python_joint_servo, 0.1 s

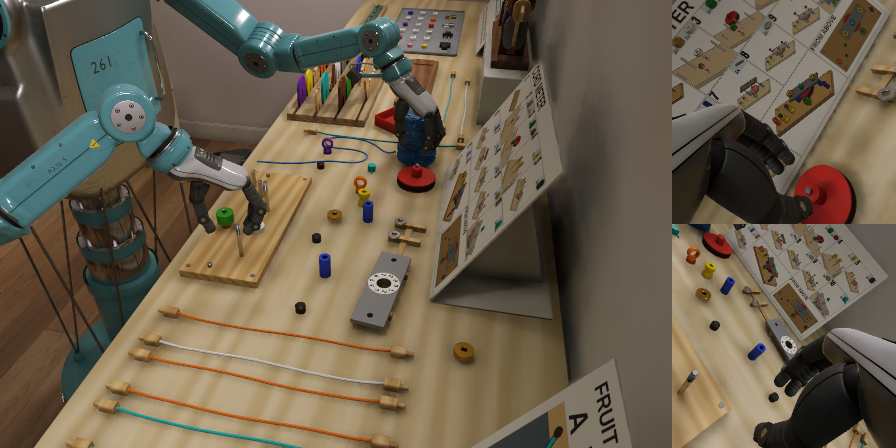R joints 28 44 -25 128 42 -84 23, 442 -210 144, 0 0 -100, 92 40 0, 41, tips 15 19 124, 21 75 125, 4 75 125. L joints 49 13 -17 70 26 -73 -6, 644 212 96, 0 0 -100, -95 30 0, 36, tips 15 -21 124, 21 -72 126, 4 -72 126. Torso joints 325. Base. Camera 814 -808 643, -26 77 -59, 95 31 -1
right.servo_j([0.492, 0.765, -0.433, 2.238, 0.729, -1.462, 0.394])
right.gripper.move(0.041)
right.move_thumb(0.015, 0.019, 0.124)
right.move_index(0.021, 0.075, 0.125)
right.move_middle(0.004, 0.075, 0.125)
left.servo_j([0.859, 0.226, -0.289, 1.227, 0.446, -1.266, -0.108])
left.gripper.move(0.036)
left.move_thumb(0.015, -0.021, 0.124)
left.move_index(0.021, -0.072, 0.126)
left.move_middle(0.004, -0.072, 0.126)
torso.move(0.325)
base.move(0.000, 0.000, 0.000)

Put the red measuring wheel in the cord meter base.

right.servo_j([0.503, 0.795, -0.388, 2.181, 0.747, -1.452, 0.395])
right.move_middle(0.005, 0.075, 0.125)
left.servo_j([0.859, 0.217, -0.292, 1.170, 0.444, -1.209, -0.127])
left.gripper.move(0.037)
left.move_index(0.021, -0.073, 0.126)
left.move_middle(0.004, -0.073, 0.125)
